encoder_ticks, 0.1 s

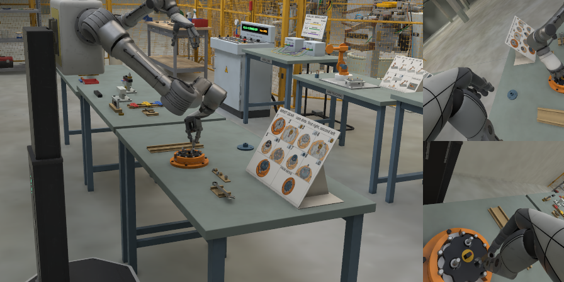R joints 36 40 -53 103 85 -74 -67, 494 -125 98, 1 -1 -100, -49 87 -1, 2, tips 16 36 135, 17 61 136, 7 48 70, -11 45 62. L joints 49 64 -26 128 82 -79 17, 568 211 467, 0 0 -100, -64 77 0, 104, tips 9 10 133, 25 -112 135, 6 -113 135, -11 -113 131. Torso joints 938. Base. Camera -314 -2210 743, 38 88 -28, 92 -39 2
2453,2509,1447,3214,3018,1205,1284,2,16,36,135,17,61,136,7,48,70,-11,45,62,2603,2779,1754,3510,2983,1148,2240,104,9,10,133,25,-112,135,6,-113,135,-11,-113,131,938,0,0,2048

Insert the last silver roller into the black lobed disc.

2448,2500,1437,3200,3003,1212,1278,0,17,45,132,18,53,134,7,48,70,-11,45,62,2603,2779,1754,3509,2983,1148,2240,104,9,10,133,25,-112,135,6,-113,135,-11,-113,131,938,0,0,2048
